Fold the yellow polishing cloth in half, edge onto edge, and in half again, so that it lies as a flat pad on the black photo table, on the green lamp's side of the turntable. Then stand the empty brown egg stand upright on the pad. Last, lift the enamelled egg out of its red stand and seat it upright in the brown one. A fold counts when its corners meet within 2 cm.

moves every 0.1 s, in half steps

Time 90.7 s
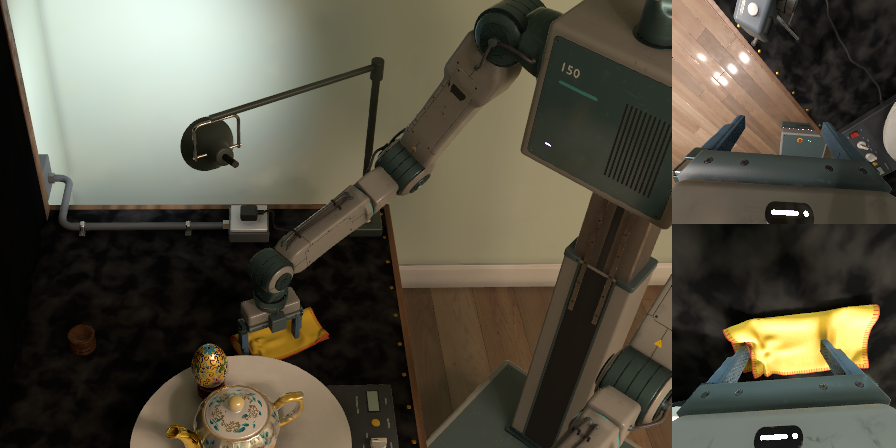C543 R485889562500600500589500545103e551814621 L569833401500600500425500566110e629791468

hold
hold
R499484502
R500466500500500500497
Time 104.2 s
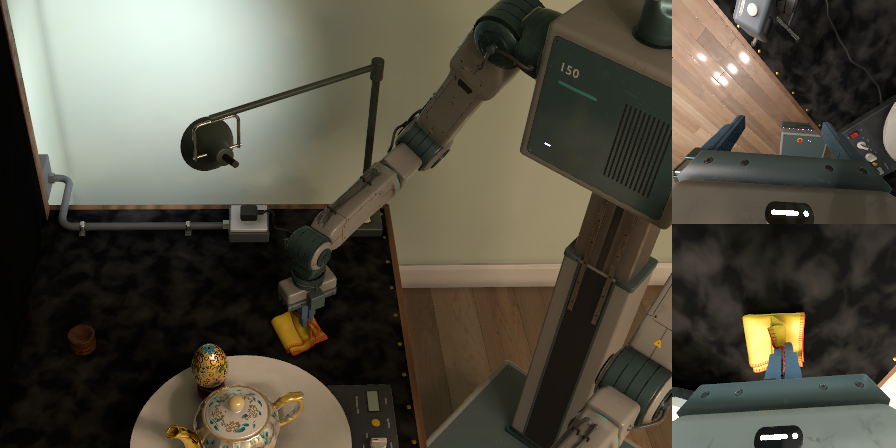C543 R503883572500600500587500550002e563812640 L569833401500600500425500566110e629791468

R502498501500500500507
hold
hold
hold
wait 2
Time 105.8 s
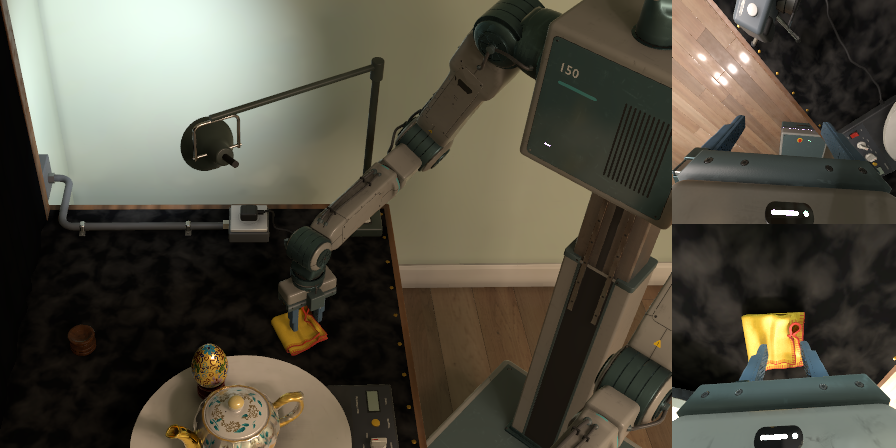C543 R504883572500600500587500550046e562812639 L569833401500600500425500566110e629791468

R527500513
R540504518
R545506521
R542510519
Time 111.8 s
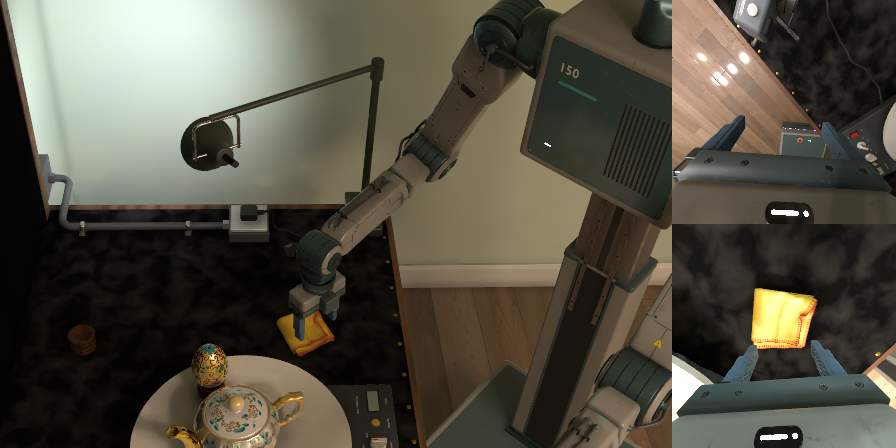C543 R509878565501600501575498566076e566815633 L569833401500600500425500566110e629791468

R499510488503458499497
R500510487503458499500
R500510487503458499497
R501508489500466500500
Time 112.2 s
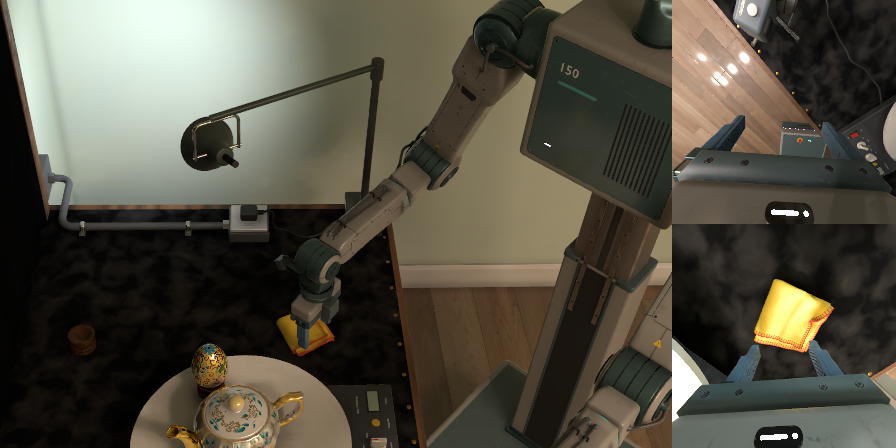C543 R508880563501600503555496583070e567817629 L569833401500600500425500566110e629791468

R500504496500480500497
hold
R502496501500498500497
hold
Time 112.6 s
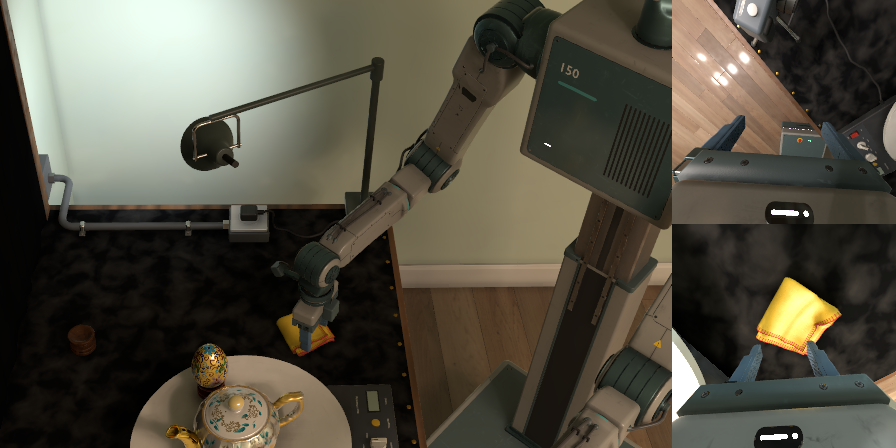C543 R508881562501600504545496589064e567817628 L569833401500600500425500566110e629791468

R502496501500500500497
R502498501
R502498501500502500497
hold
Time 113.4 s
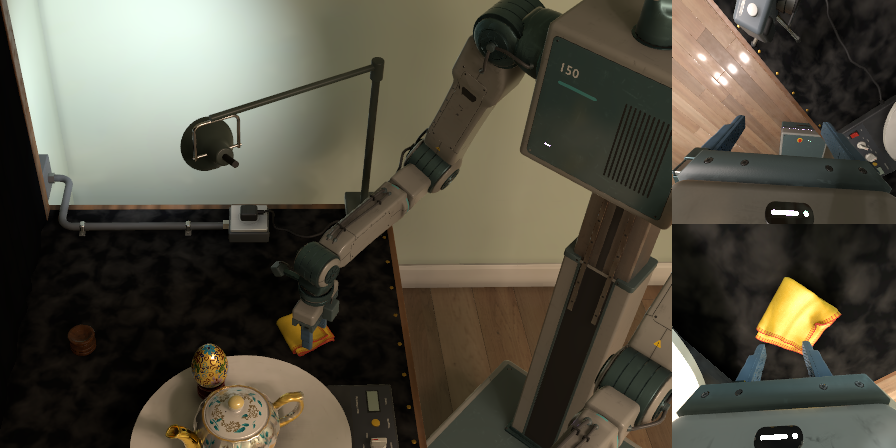C543 R508881562501600504545496589052e567817628 L569833401500600500425500566110e629791468

R502496501500500500497
hold
R500496500500500500497
hold
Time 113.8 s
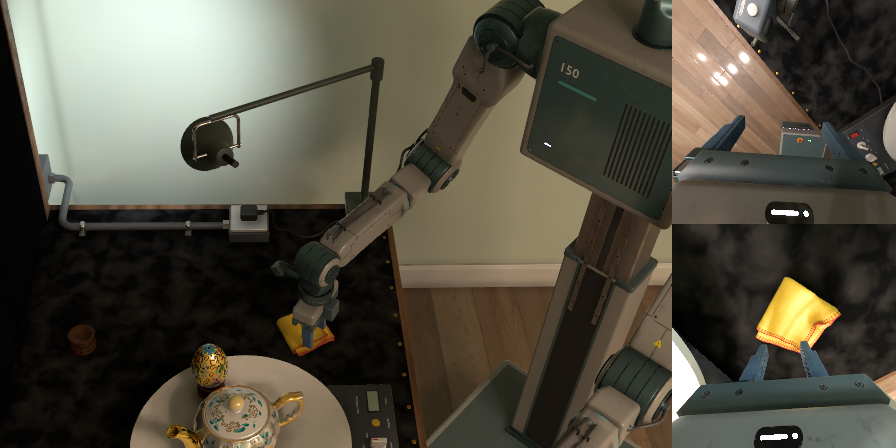C543 R508881562501600504545496589046e567817628 L569833401500600500425500566110e629791468

R502502501500500500497
R502514501
R503524499500500500497
R503528499
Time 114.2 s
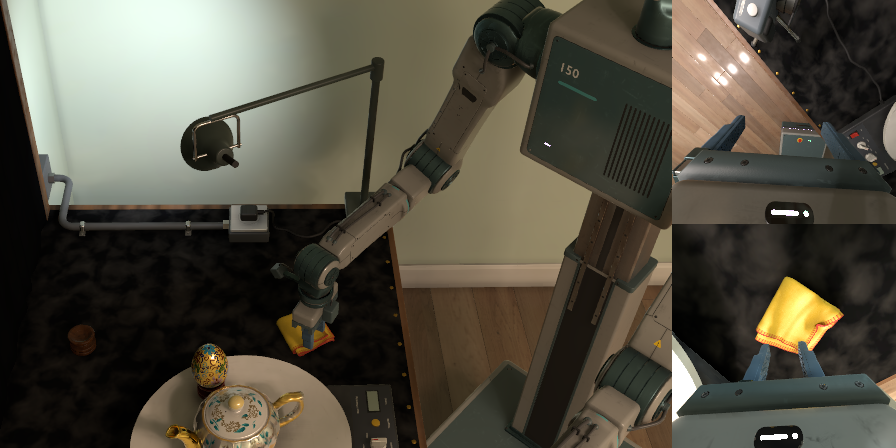C543 R508883562502600504545496589040e567817627 L569833401500600500425500566110e629791468

R502526501
R502524501
R502520501
hold
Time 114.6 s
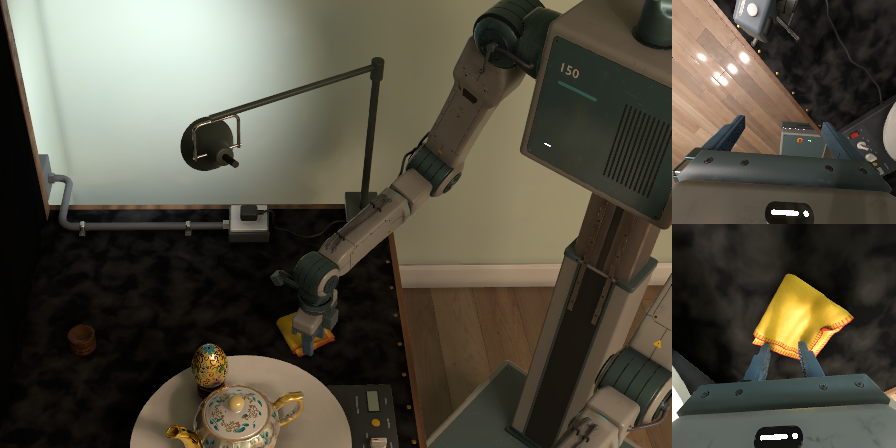C543 R508888562501600504545496589040e568818626 L569833401500600500425500566110e629791468

R502504501500500500504
R504502502500502500500
R504502502500504500500
R504502502500508500500
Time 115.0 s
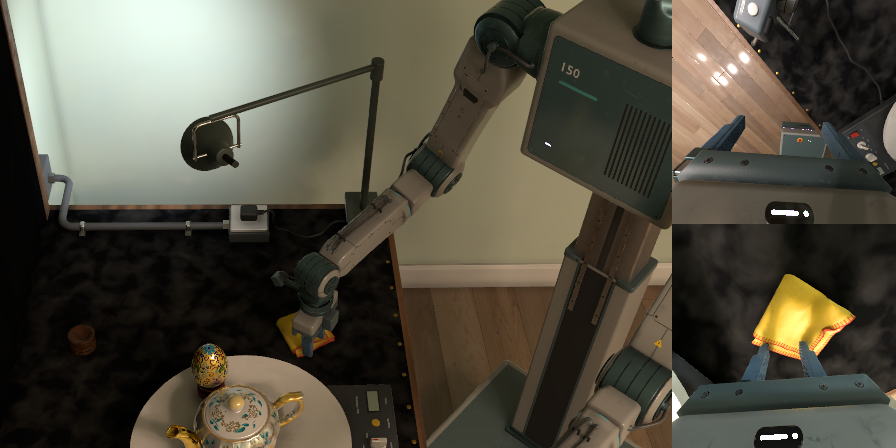C543 R508888562501600504546496589043e568818625 L569833401500600500425500566110e629791468

R504502502500510500504
R505502503498510499500
R505502503498510499500
R507502503500512500500
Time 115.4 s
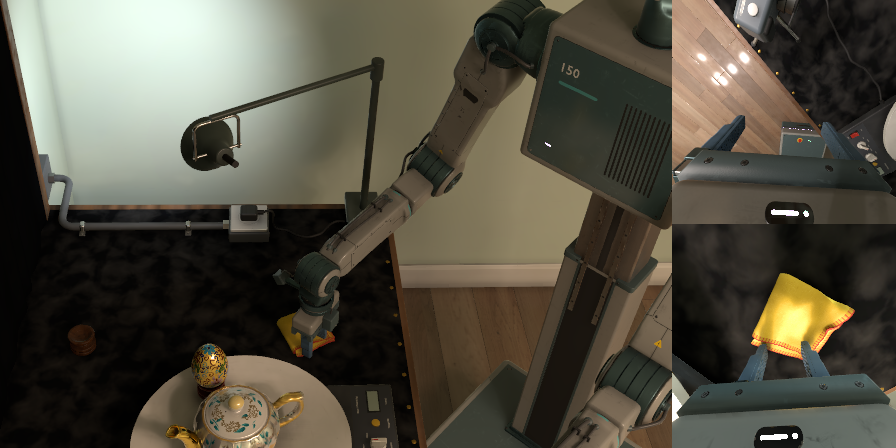C543 R508888562501600503551497586047e568818626 L569833401500600500425500566110e629791468

R507502503500512500500
R507502503500510500500
R507502503500508500500
hold
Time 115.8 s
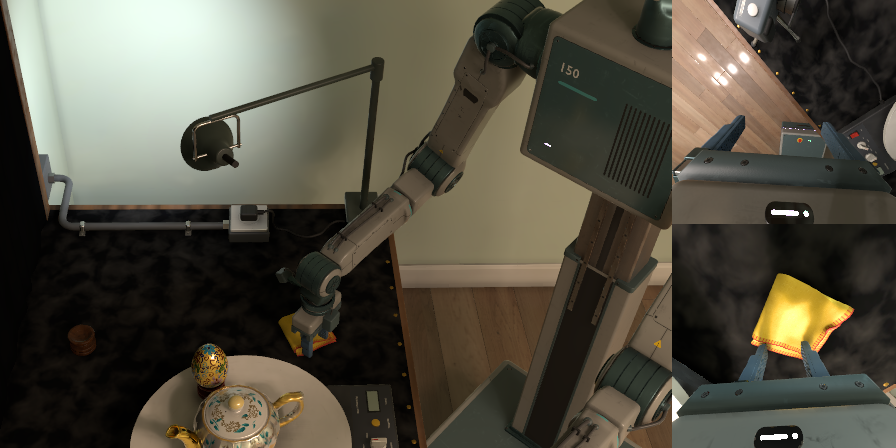C543 R509888562501600503555497583047e569818626 L569833401500600500425500566110e629791468

hold
hold
R503482503499502497500
R505462504498506499512
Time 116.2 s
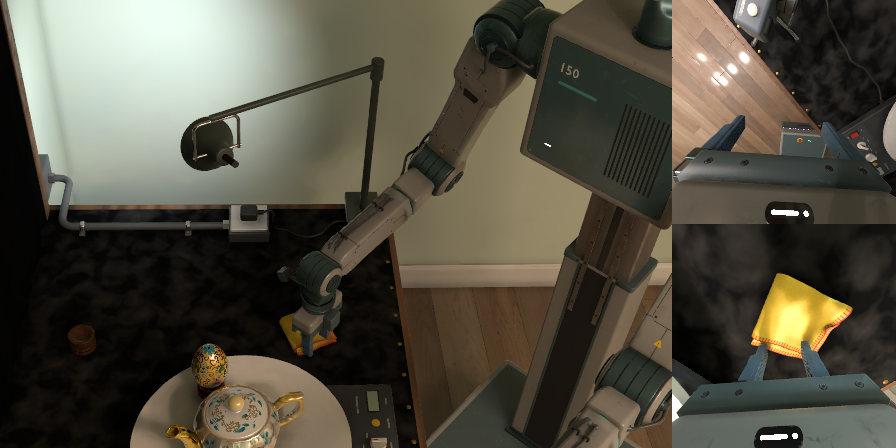C543 R509887562502600503557497582047e569818627 L569833401500600500425500566110e629791468

R503448508498516499500
R503446512499526502523
R503450517499534502500
R502456519498536504526
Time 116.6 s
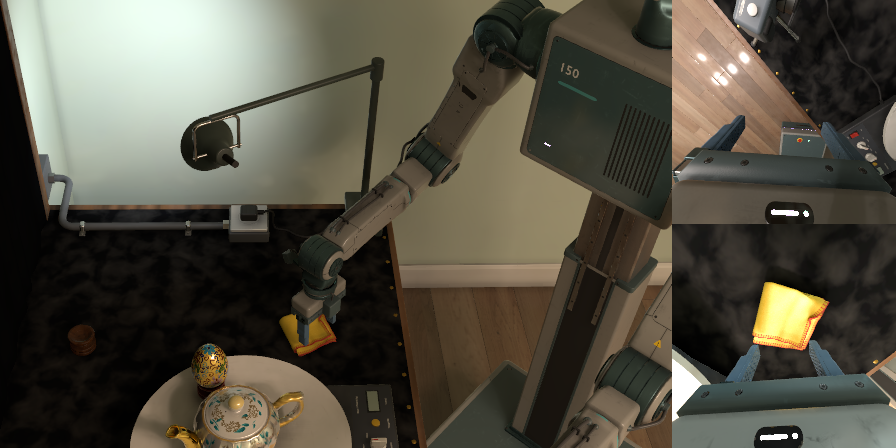C543 R509878564501600502569498572080e567816632 L569833401500600500425500566110e629791468

R502460519497538503500
R503464517497536503500
R501474512497526501500
hold
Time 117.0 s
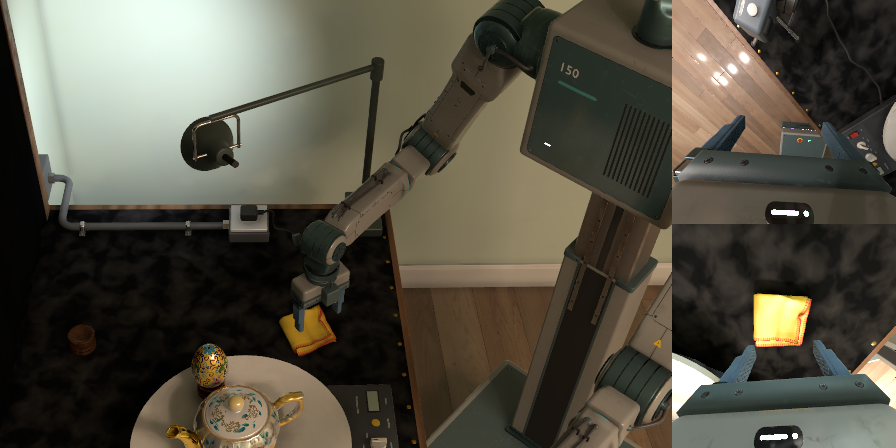C543 R510873567500600500581500558082e566814638 L569833401500600500425500566110e629791468

hold
hold
R459480494505488509500
R415462489509476519500
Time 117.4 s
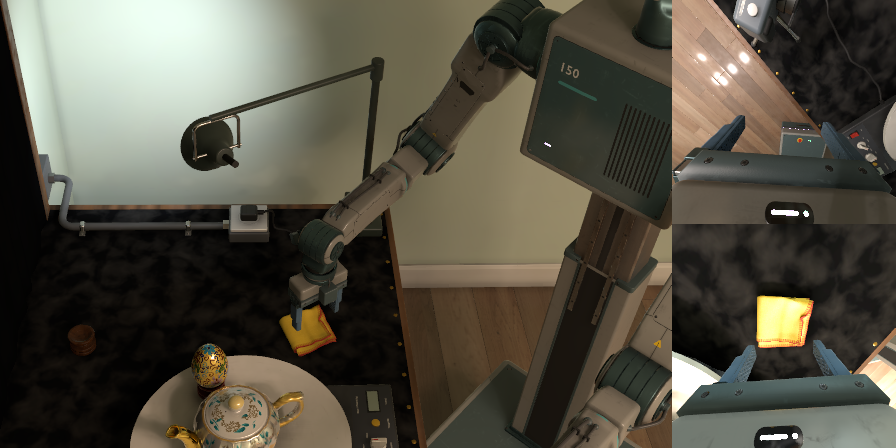C543 R508872567499600500581501558082e565814638 L569833401500600500425500566110e629791468

R379448482512468527500
R372446481512466527500
R370446480513466528500
R371444483513466528500
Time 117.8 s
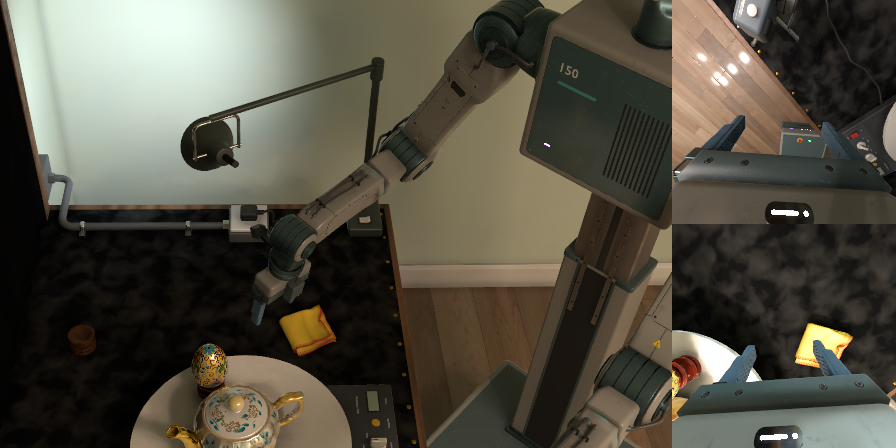C543 R483863563481598506565508575082e553813630 L569833401500600500425500566110e629791468

R374444482513466530500
R374442482511466529500
R373442479511466529500
R373444479511466529500
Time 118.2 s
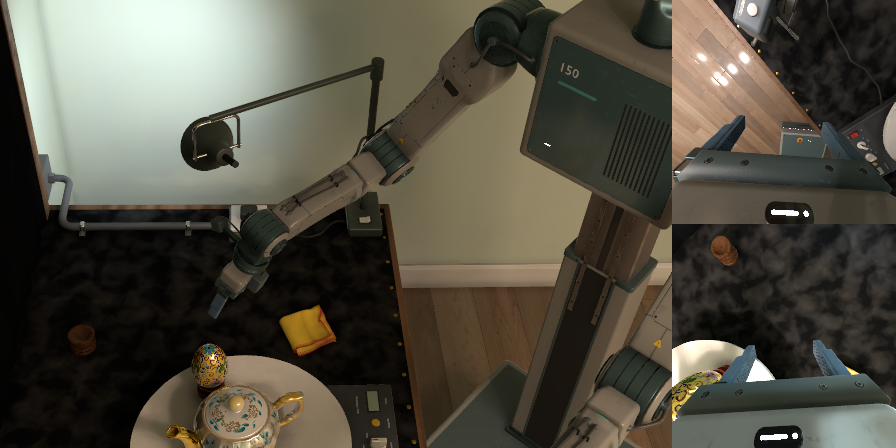C543 R461853559463593507546512588082e543810624 L569833401500600500425500566110e629791468

R374444477513466530500
R374442477513466530500
R374440477511466529500
R374440477511466529500
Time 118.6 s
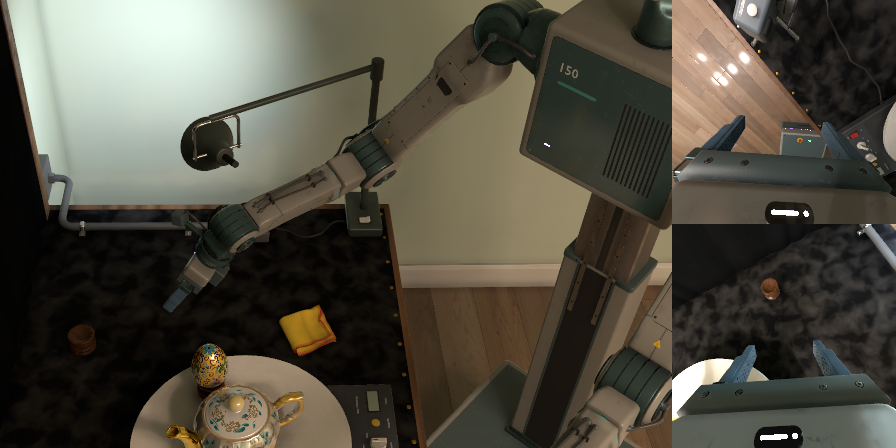C543 R441845556449586505528512595082e534806617 L569833401500600500425500566110e629791468

R374442477511466529500
R383444477512468527500
R419460485509478519500
R462476491504488511500
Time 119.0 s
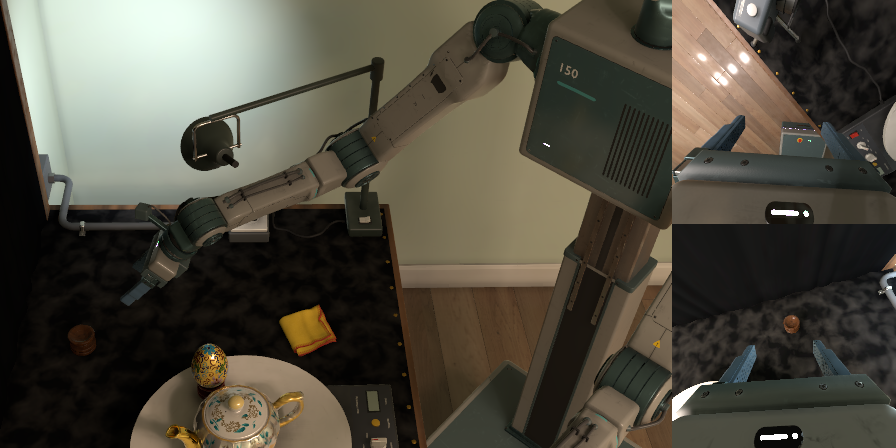C543 R420836552436577499508508599082e525801610 L569833401500600500425500566110e629791468

hold
R503494499
hold
hold
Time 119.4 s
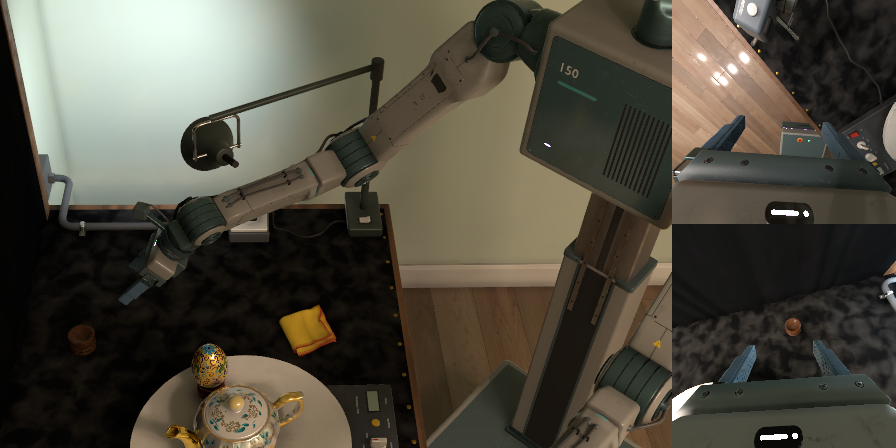C543 R419835552435576498506508600082e525801610 L569833401500600500425500566110e629791468

R503506499e500508496 L503506499e497504497
R502518501e500520496 L503518499e497516497
R504532502e500536496 L502534501e497532497
R504546502e501546494 L502546501e499542497
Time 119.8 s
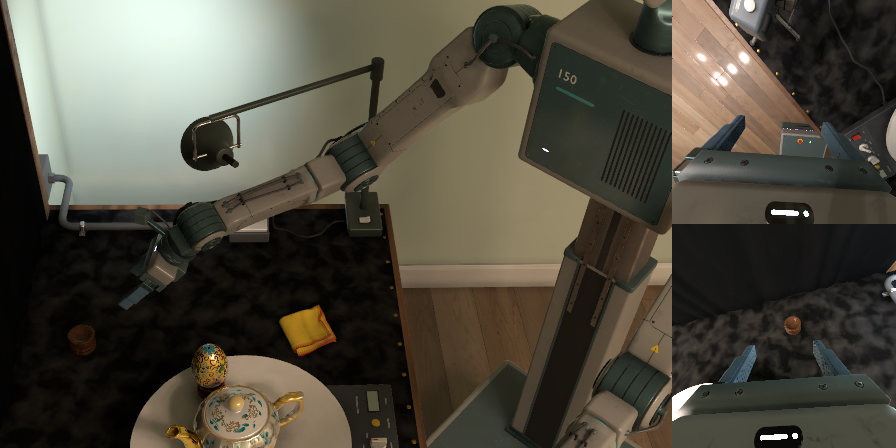C543 R419839552435576498506508600082e525804610 L569836401500600500425500566110e629794468

R504558500e502552492 L502560501e498548499
R503558499e502552492 L504558502e499548497
R503552499e501552494 L504554502e499548497
R502544501e498550495 L503546499e497548497
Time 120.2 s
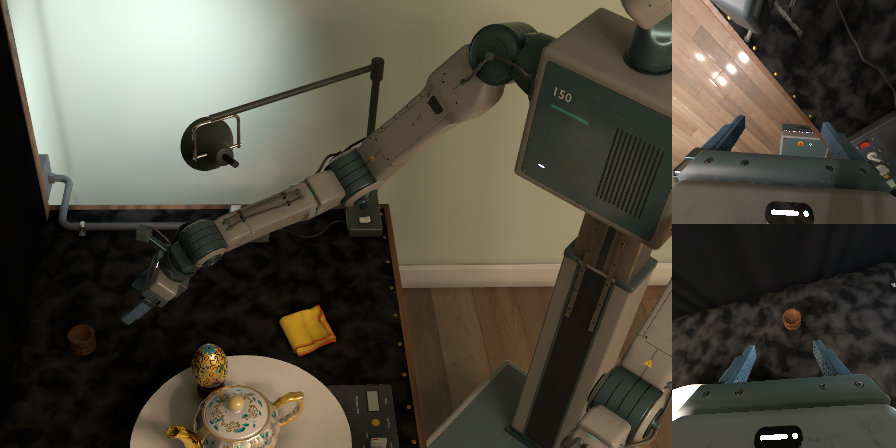C543 R419849552435576498506508600082e525813610 L569846401500600500425500566110e629803468

R504546502e500552496 L503548499e497548497
R504548502e500552496 L503548499e497548497
R502548501e498552495 L504548502e497548497
R503548499e499552493 L502548501e499548497
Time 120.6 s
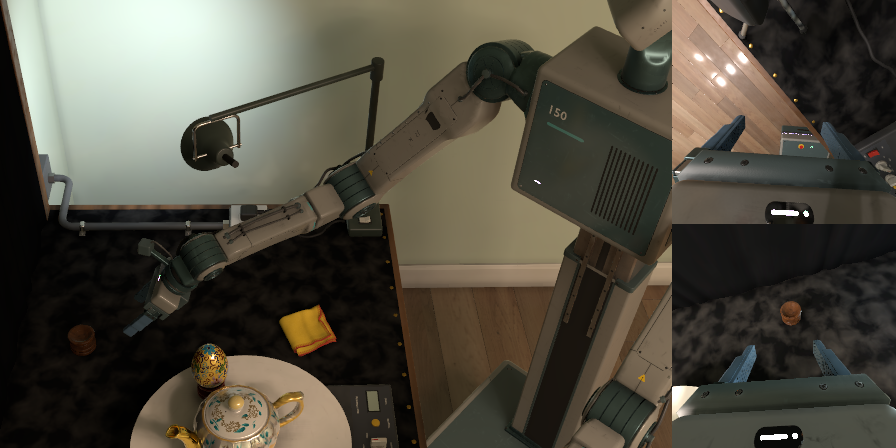C543 R419859552435576498506508600082e525822610 L569856401500600500425500566110e629812468

R503548499e499552493 L502550501e499548497
R503546499e500552496 L502550501e497548497
R502544501e498552495 L504546502e497548497
R502536501e496550498 L504538502e497548497
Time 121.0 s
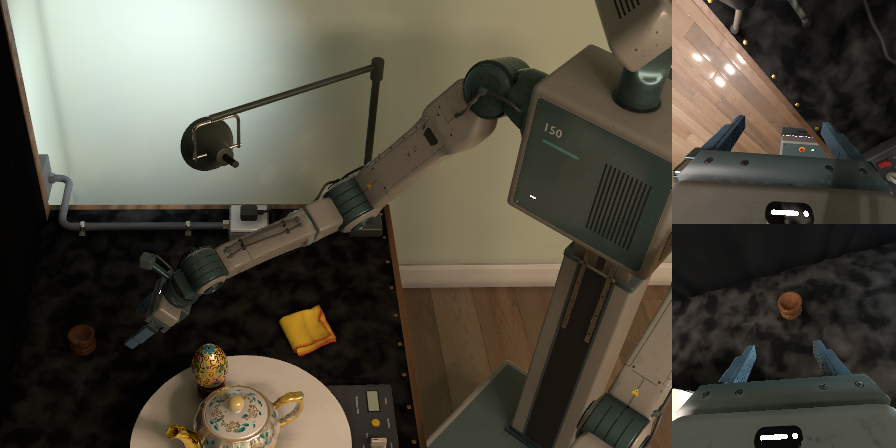C543 R419867552435576498506508600082e525831610 L569865401500600500425500566110e629822468

R502524501e496538498 L503526499e497536497
hold
L503500499
hold
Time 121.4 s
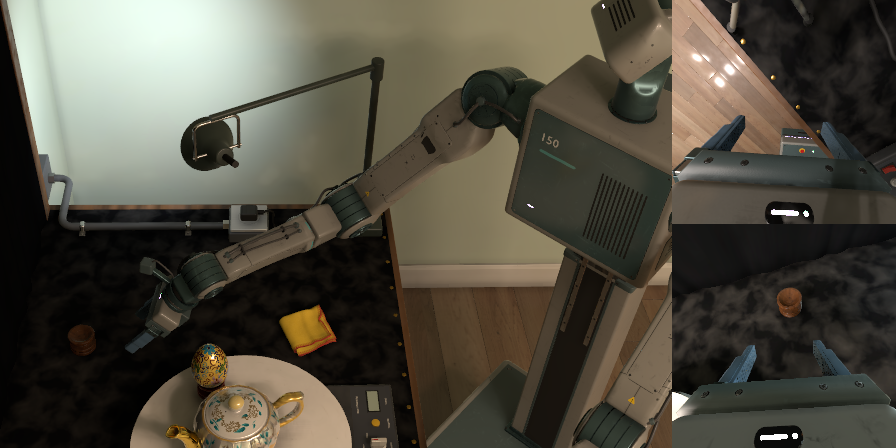C543 R419871552435576498506508600082e525836610 L569868401500600500425500566110e629827468

hold
hold
hold
R457506511504488511500
R413514522509476519500
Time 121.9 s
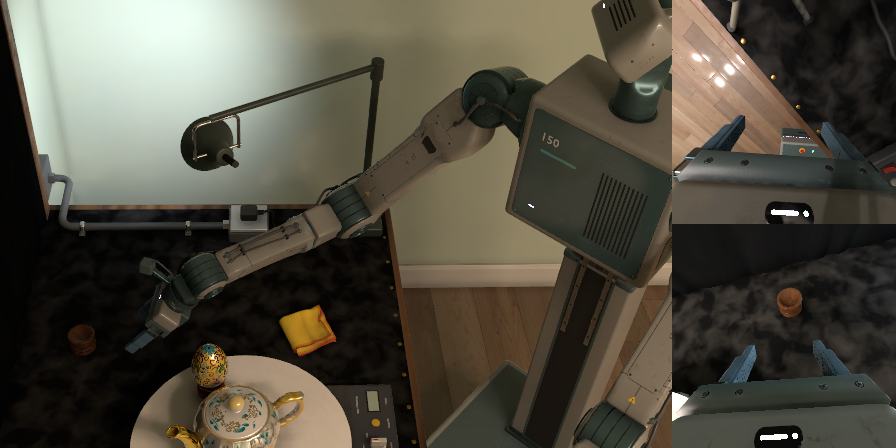C543 R417871552434575498505507600082e524836610 L569868401500600500425500566110e629826468

R380518531510468527500
R381518529510468527500
R416510521507478519500
R459502512
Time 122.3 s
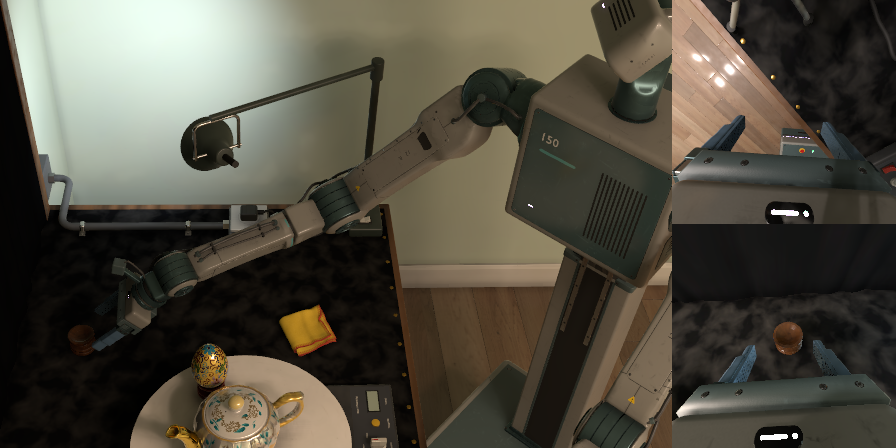C543 R397875556425566489486501599082e517830607 L569868401500600500425500566110e629826468

R491496505502496505500
hold
hold
R496514500500500500497
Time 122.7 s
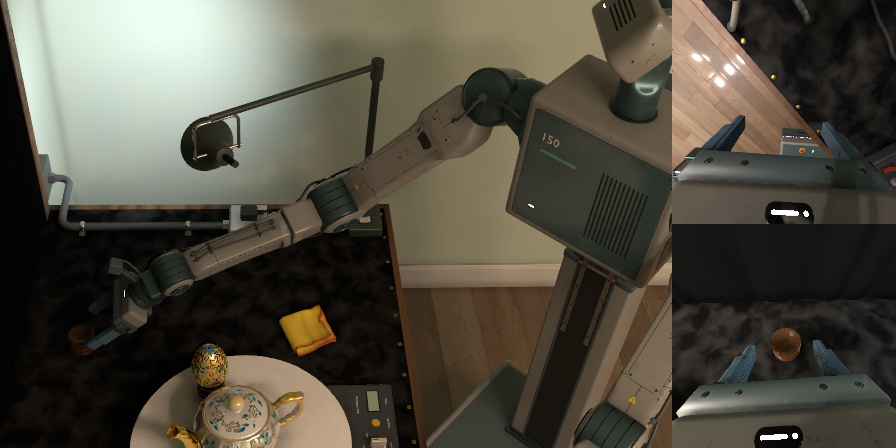C543 R396875557424564488485500599082e517830607 L569868401500600500425500566110e629826468

R487530499
R477538498
R471536496
R467530496499500502497
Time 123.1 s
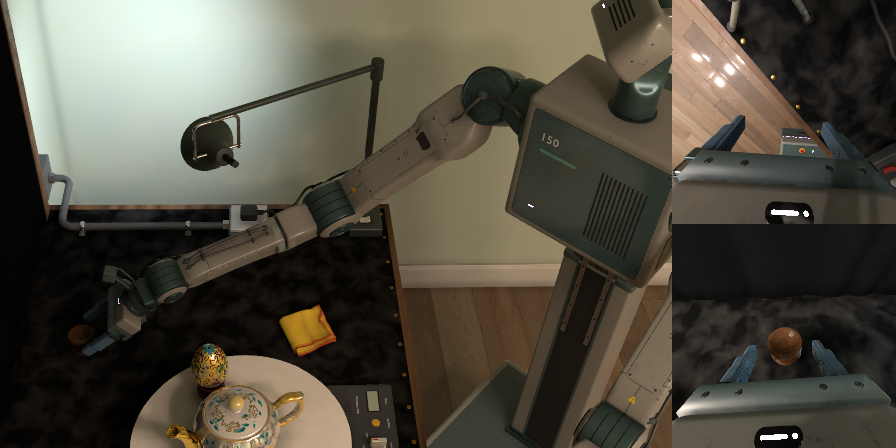C543 R393880557424564488485500599079e514827601 L569868401500600500425500566110e629826468

R469526495 L504498502
R479516497500500500497
hold
hold
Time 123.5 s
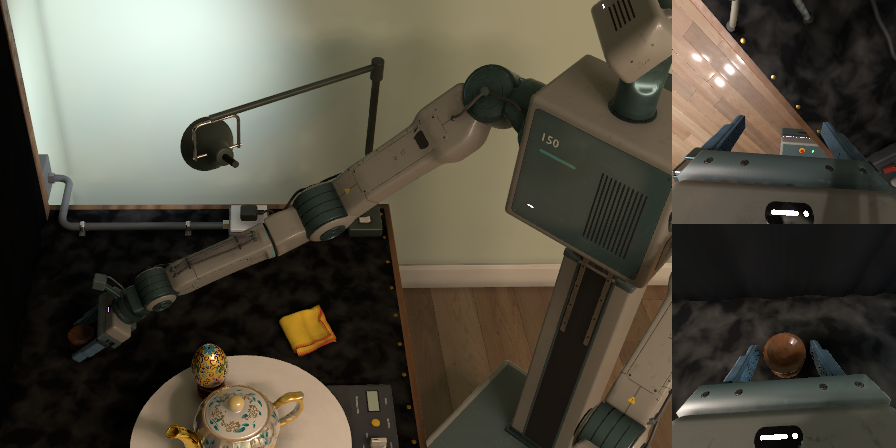C543 R387885556424564488485500599073e510822594 L569868401500600500425500566110e629827468

R504494502500500500497
hold
R504494502500502500497
hold
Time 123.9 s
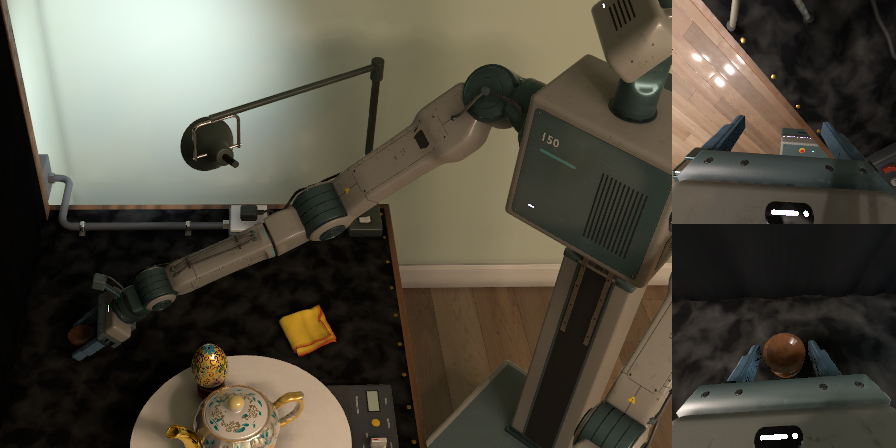C543 R387885556424564488485500599067e510822594 L569868401500600500425500566110e629827468

R504496500499500502497
R504496500
R504496500500500500497
R502494501500500500500
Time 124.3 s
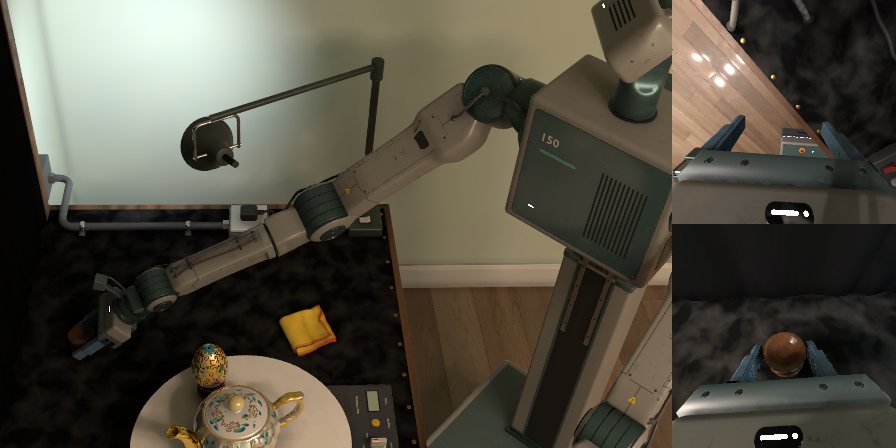C543 R388886556424564488485500599061e510822594 L569868401500600500425500566110e629827468

R503494499500500500497
hold
R504494502500500500497
hold
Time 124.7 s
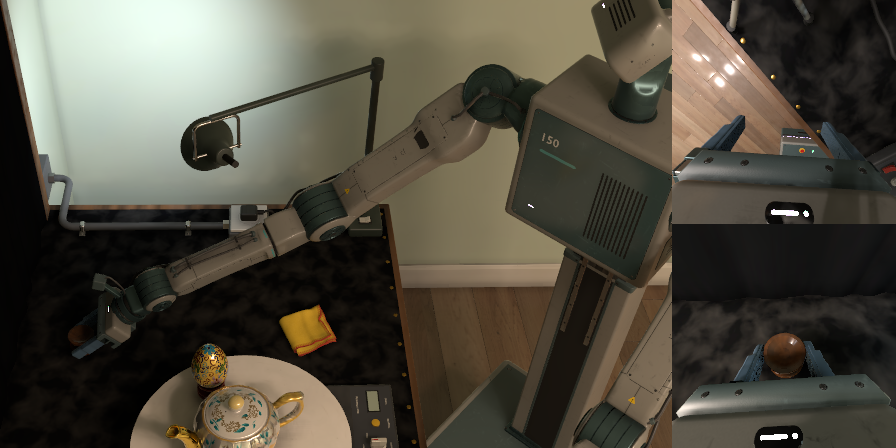C543 R387885556424564488485500599055e510822594 L569868401500600500425500566110e629827468

R504494502500500500497
hold
R504496500500500500497
hold
hold
R504496500500500500497
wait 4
R504494500
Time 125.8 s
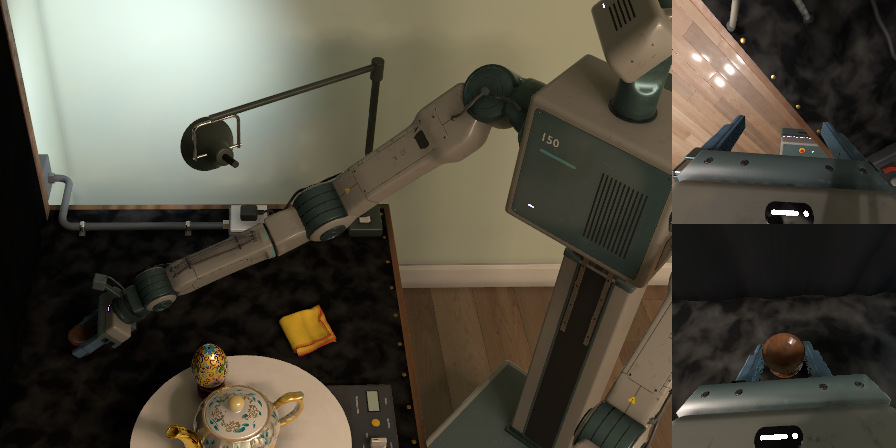C543 R388885556424564488485500599052e510822594 L569868401500600500425500566110e629827468

hold
hold
hold
R504464500
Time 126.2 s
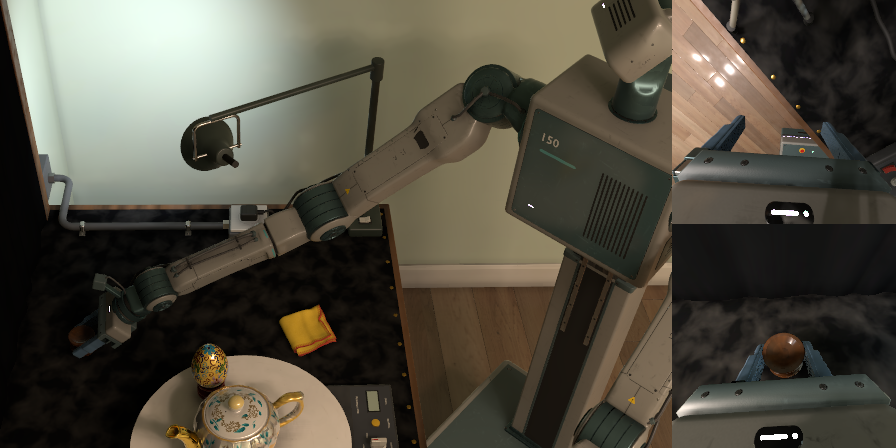C543 R388885556424564488485500599052e510822594 L569868401500600500425500566110e629827468

R511438501
R535422501
R567432502
R601454500
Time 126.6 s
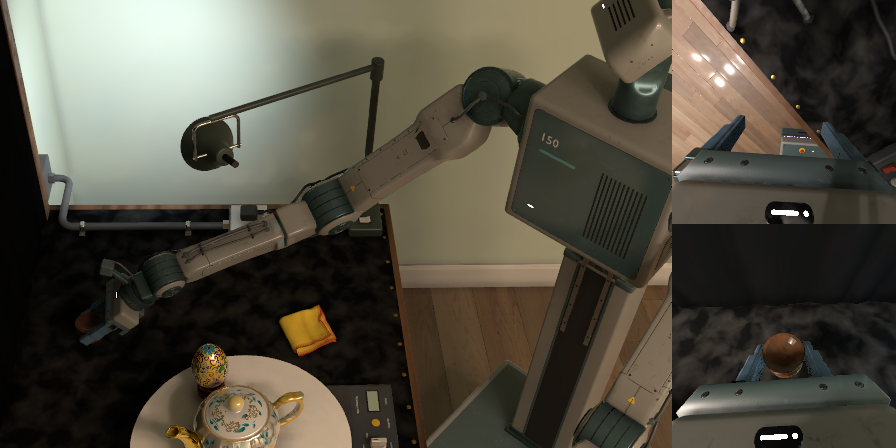C543 R395874556424564489485500599052e515827603 L569868401500600500425500566110e629827468

R623474497
R633490497
R636494496
R637496499
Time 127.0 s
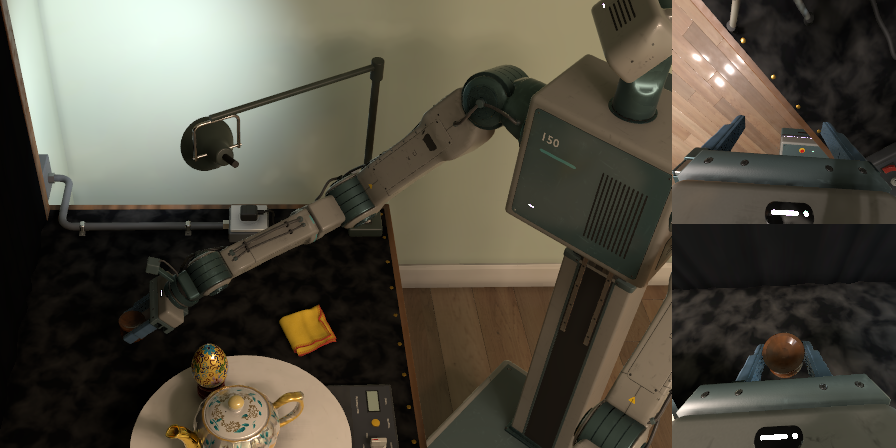C543 R417872555424564488485500599052e527836619 L569868401500600500425500566110e629827468

R638496502
R637496504
R636496505
R636496510
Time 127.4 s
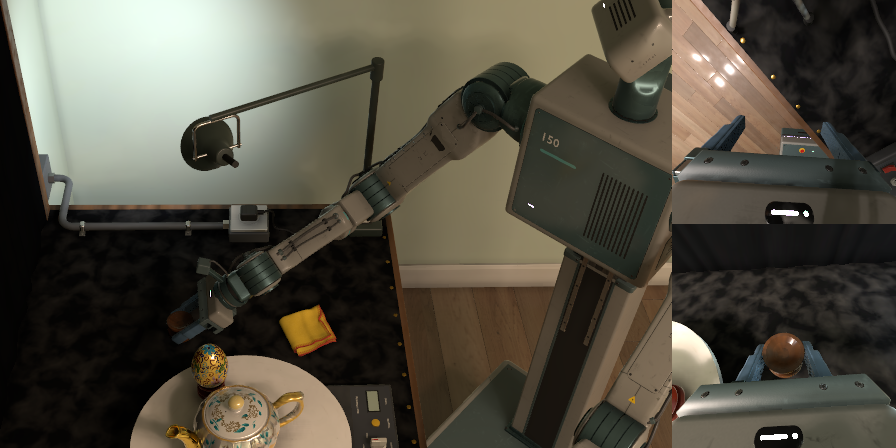C543 R441871556424564488485500599052e540842630 L569868401500600500425500566110e629826468

R637496513
R636496516
R634496520
R634496524
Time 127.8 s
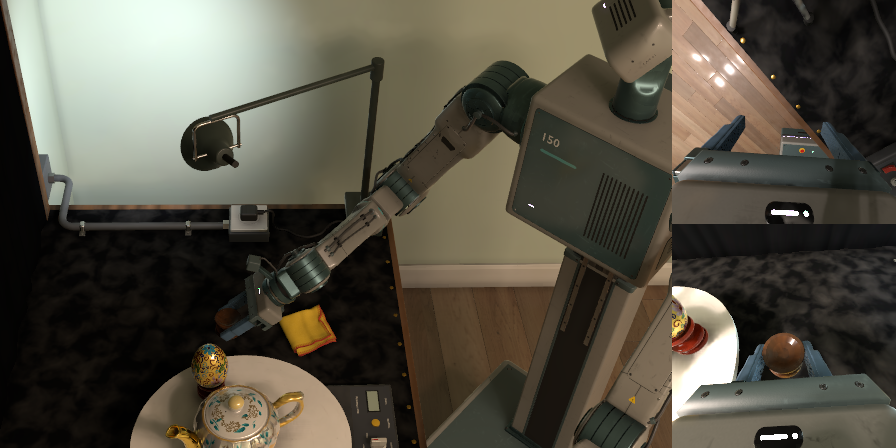C543 R464871559424564488485500599052e554845639 L569868401500600500425500566110e629826468

R633496526
R634496529
R633498531
R633498531
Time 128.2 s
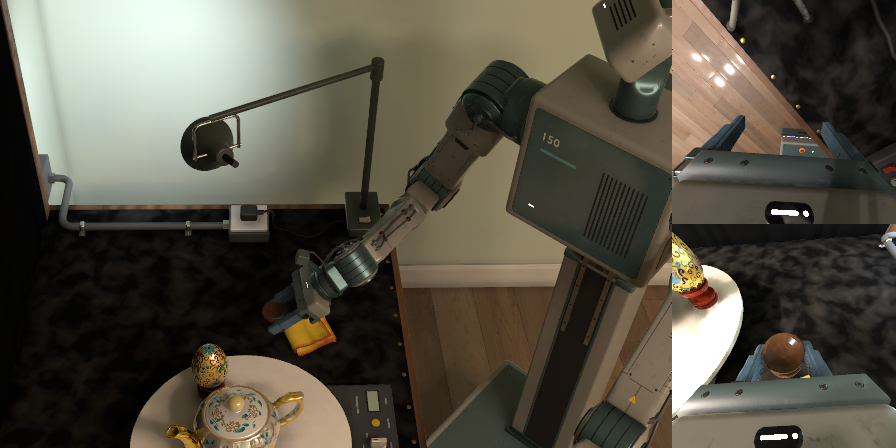C543 R488871564424564488485500599052e573847646 L569868401500600500425500566110e629826468

R627502530
R605520524
R576540517
R541538510
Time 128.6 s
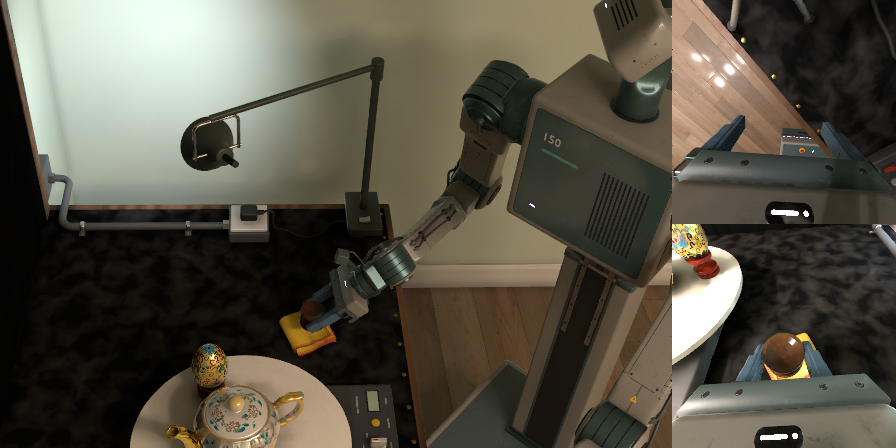C543 R504874568424564488485500599052e596847648 L569868401500600500425500566110e629826468

hold
R505506503
hold
hold
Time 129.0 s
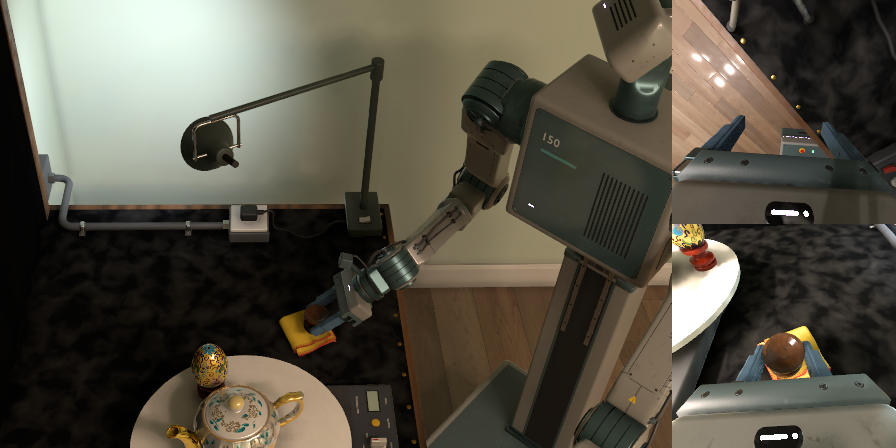C543 R506877568424564489485500599052e600846648 L569868401500600500425500566110e628826468

hold
hold
R499498502
hold
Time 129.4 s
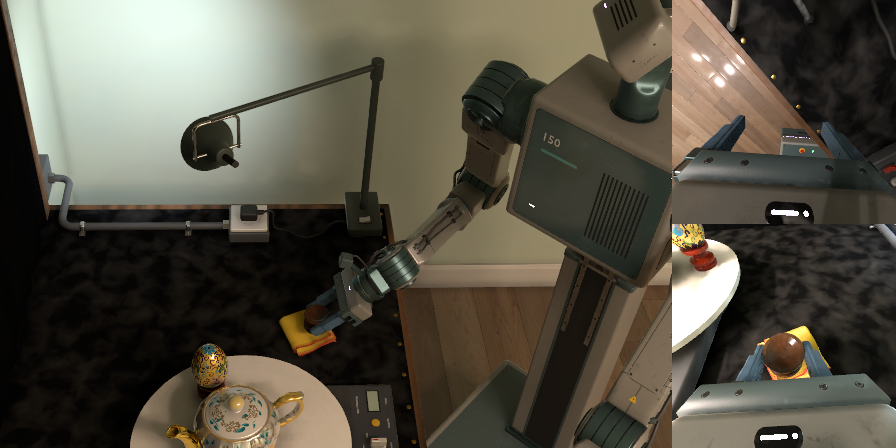C543 R506877568424564488485500599052e600846648 L569868401500600500425500566110e629826468

hold
hold
hold
R502506501
R500516500
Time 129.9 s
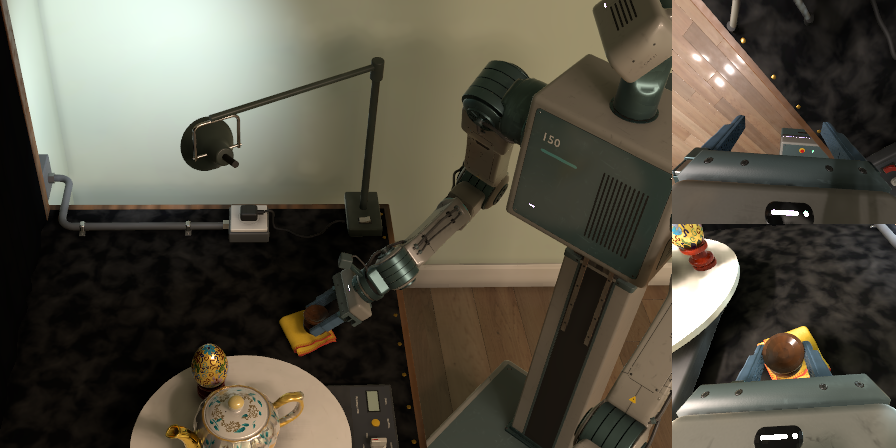C543 R506878568424564488485500599052e600846648 L569868401500600500425500566110e629826468

R502524501
R502526501
R502528501
R502524501
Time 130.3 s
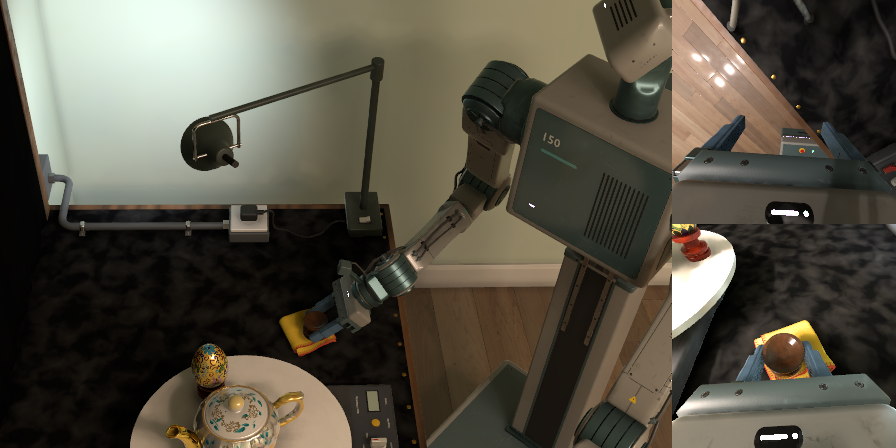C543 R506883568424564489485500599052e601846648 L569868401500600500425500566110e629826468

R502516501
R502506501499500502516
hold
R502500501500500500500
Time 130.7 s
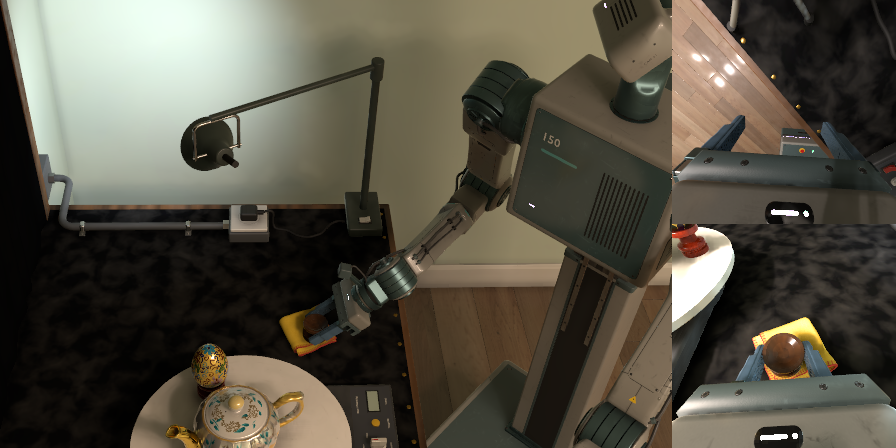C543 R506884568424564488485500599052e602846647 L569868401500600500425500566110e629826468

hold
hold
hold
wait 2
R518474504
